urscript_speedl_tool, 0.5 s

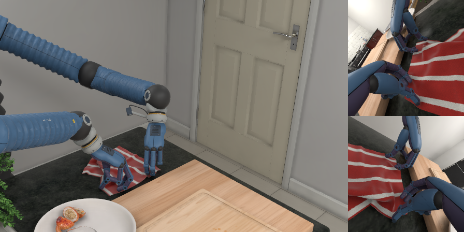R -169 847 1221, -3 100 1, 100 3 -2, 41, tips 15 12 144, 24 68 142, 6 67 142, -9 32 70. L -50 847 1335, 0 100 3, 1 -3 100, 39, tips 15 -14 144, 24 -67 142, 6 -67 142, -9 -32 71. Camera 1777, 1 44 90, 100 -3 0

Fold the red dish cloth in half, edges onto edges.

speedl(in_tool([0.001, -0.014, -0.056, 0.01, 0.00, -0.16]), a=5) # right
rq_move(172) # right
set_thumb([0.001, 0.009, 0.002]) # right
set_index([0.000, 0.000, 0.000]) # right
set_middle([0.000, 0.000, 0.000]) # right
set_ring([0.000, 0.000, 0.000]) # right
speedl(in_tool([0.000, 0.016, -0.054, -0.01, 0.00, -0.06]), a=5) # left
rq_move(167) # left
set_thumb([-0.001, -0.004, 0.001]) # left
set_index([0.000, 0.000, 0.000]) # left
set_middle([0.000, 0.000, 0.000]) # left
set_ring([0.000, 0.000, 0.000]) # left
